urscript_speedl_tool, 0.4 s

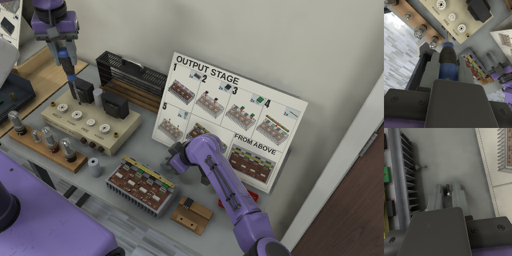R -40 890 610, -51 80 32, 53 0 85, 17. L -301 567 704, 0 100 0, 99 0 12, 29. Base. Camera 1709, 3 76 65, 100 -4 0

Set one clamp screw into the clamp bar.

speedl(in_tool([0.000, 0.000, 0.002, 0.00, 0.00, 0.00]), a=5) # right
rq_move(208) # right
speedl(in_tool([0.000, 0.000, 0.000, 0.00, 0.00, 0.00]), a=5) # left
rq_move(255) # left
set_base([0.000, 0.000, 0.000])
